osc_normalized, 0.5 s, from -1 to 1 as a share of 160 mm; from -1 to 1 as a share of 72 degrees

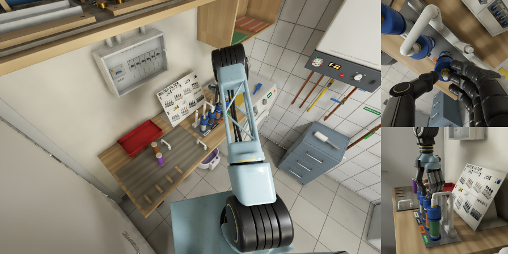R 876 -206 190, 0 -1 -100, 96 -29 0, 22, tips 0 -24 176, 30 21 178, 0 21 178, -30 21 178. Camera 15 189 1045, 61 -12 -78, -19 -98 0

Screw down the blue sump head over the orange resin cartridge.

[0.009, -0.015, 0.000, -0.005, 0.001, 0.716, 0.71, 0.000, 0.000, 0.000, 0.000, 0.000, 0.000, 0.000, 0.000, 0.000, 0.000, 0.000, 0.000]
